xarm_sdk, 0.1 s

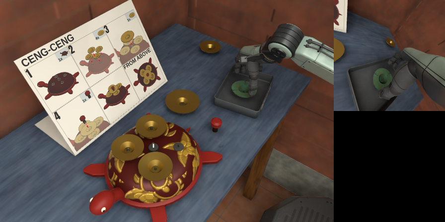R 508 -64 60, 1 -1 -100, 65 -76 1, 94, tips 19 -1 149, 31 113 150, 8 112 150, -14 48 80. Camera 298 768 741, 37 -60 -71, -85 -53 0
arm.set_servo_cartesian([507.9, -64.1, 59.7, 179.1, -0.1, 40.7])
arm.set_gripper_position(695)
arm.move_thumb(19.4, -0.8, 148.7)
arm.move_index(31.1, 112.6, 149.8)
arm.move_middle(8.2, 112.3, 149.8)
arm.move_ring(-13.6, 48.1, 79.7)

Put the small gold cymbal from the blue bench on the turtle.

arm.set_servo_cartesian([530.1, -80.9, 77.6, 179.2, 0.0, 40.7])
arm.move_thumb(19.5, -0.5, 148.8)
arm.move_index(31.1, 112.8, 149.8)
arm.move_middle(8.2, 113.3, 149.8)
arm.move_ring(-13.6, 48.3, 79.4)
